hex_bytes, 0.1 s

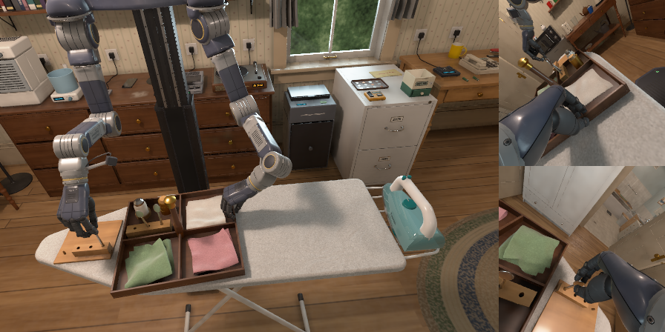R -475 654 538, 0 100 0, 8 0 -100, 6, tips 15 36 125, 23 56 126, 6 58 125, -10 40 66, -22 39 60. L -87 743 673, -14 99 -1, 99 14 7, 1, tips 15 -39 125, 20 -55 126, 4 -55 126, -14 -54 122, -28 -51 108. Base. Camera 1649, -3 64 77, 100 5 0

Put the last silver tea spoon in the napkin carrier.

800800800800800800FFF80081A7FA8007ED8018007E5801800800800800800800800800800800800800FFF800800800800800800800800800800800800800800800800800800
